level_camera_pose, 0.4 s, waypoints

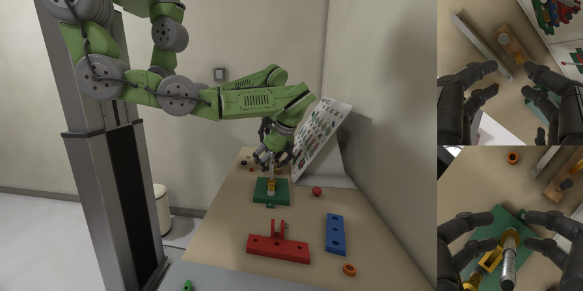R 159 275 654, -18 90 40, 91 0 41, 32, tips 18 -24 130, 18 24 130, -18 24 131, -18 -24 131. L 204 237 785, 0 100 0, 56 0 -83, 30, tips 19 23 146, 18 -23 147, -18 -23 146, -18 23 146. Base. Camera 345, -2 28 96, 100 6 0
R540569413482590540591500541032t500500500i500500500m500500500r500500500 L551559446500600500556500417030t500500500i500500500m500500500r500500500 B500500500

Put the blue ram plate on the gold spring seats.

R541557410482590540591500541040t500496500i500506500m500505500r500495500
